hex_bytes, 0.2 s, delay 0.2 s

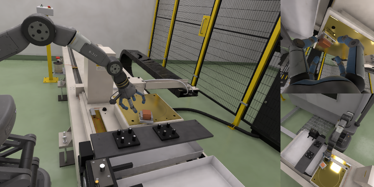R 31 409 738, 48 84 23, -13 -19 97, 71, tips 0 -43 123, 42 0 123, 0 42 123, -42 0 123. Camera 785, 6 42 90, 99 -14 0

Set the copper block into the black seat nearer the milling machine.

7058608E47FD7E881E8608008227F47D38007F48007D37F482D8007F4
